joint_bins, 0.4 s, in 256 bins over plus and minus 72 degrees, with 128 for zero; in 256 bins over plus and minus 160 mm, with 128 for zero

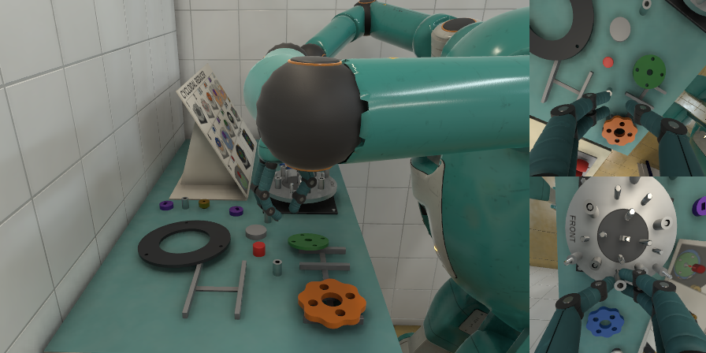R joints 91 84 -83 131 87 -71 49, 376 -249 86, 7 2 -100, 94 32 7, 5, tips 0 -12 145, 12 10 147, -12 11 146. L joints 94 53 -71 120 -89 88 -61, 383 93 120, 0 0 -100, -84 -54 0, 21, tips 0 20 146, 12 -18 147, -12 -19 147. Torso joints 461. Base. Camera 325 733 452, 13 -91 -39, -99 -14 0

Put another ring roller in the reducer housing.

127 127 127 128 126 129 129 0 128 128 128 128 128 128 128 128 128 128 128 128 128 128 128 128 42 128 128 128 128 128 128 128 128 128 128 128 128 128
